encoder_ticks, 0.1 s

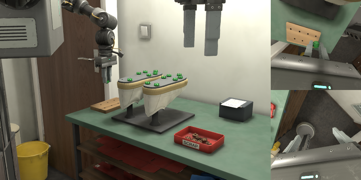R joints -26 141 16 119 -50 29 150, 437 -408 440, 0 0 -100, 0 -100 0, 110. L joints 78 85 -107 123 -65 -16 80, 293 498 167, 0 0 -100, -70 -71 0, 21. Torso joints 909. Camera 245 -949 508, 12 96 -26, 99 -13 -2
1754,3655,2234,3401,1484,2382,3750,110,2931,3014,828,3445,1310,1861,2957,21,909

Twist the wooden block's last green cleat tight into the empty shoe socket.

1754,3655,2234,3399,1485,2382,3749,110,2984,2958,876,3514,1200,1893,3102,0,909
